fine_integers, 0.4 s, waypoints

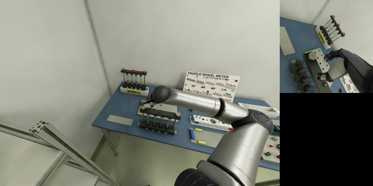R 454 -253 1085, 0 1 -100, 95 -30 0, 48, tips 13 9 104, 20 70 105, 5 69 105, -8 34 55. Base. Head -24 40. Camera 128 -37 1509, 70 -31 -64, -41 -91 0
45388,-25270,108550,-25318,-18516,-52,4791,1266,889,10437,2008,6956,10535,513,6923,10549,-811,3383,5545,0,0,0,-4200,6956

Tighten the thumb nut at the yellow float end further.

41598,-29986,108565,-19725,-24451,16,4821,1275,854,10438,1980,6970,10498,510,6913,10552,-809,3383,5556,8,-3,-1,-4199,6947
